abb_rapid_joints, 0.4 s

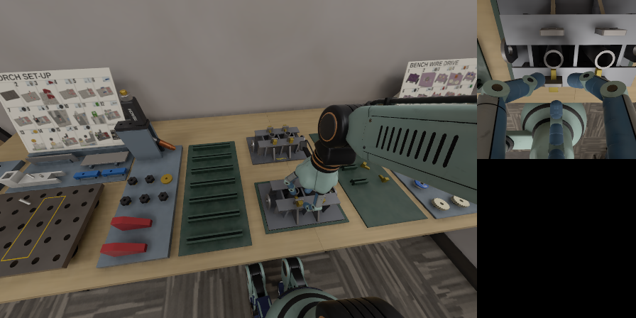R joints 4 -21 131 1 58 116, 251 -17 112, 1 0 -100, -51 -86 0, 37, tips 0 -25 147, 21 12 146, -26 15 146. Torso joints 146. Base. Camera 59 199 536, 64 -9 -77, -14 -99 0
MoveAbsJ [4.2,-21.5,131.5,1.0,58.1,115.9], vmax, fine, tool0;
g_MoveTo 37.0;
Set_thumb [0.0,-25.2,146.6];
Set_index [20.8,12.3,146.4];
Set_middle [-26.3,14.8,146.5];
Set_torso [146.0];
Set_base [0.0,0.0,0.0];

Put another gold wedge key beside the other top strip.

MoveAbsJ [21.2,-17.8,126.1,4.8,60.7,99.0], vmax, fine, tool0;
g_MoveTo 28.7;
Set_thumb [0.0,-21.3,146.6];
Set_index [18.1,10.9,146.4];
Set_middle [-20.7,11.8,145.5];
Set_base [-0.1,-0.2,0.0];
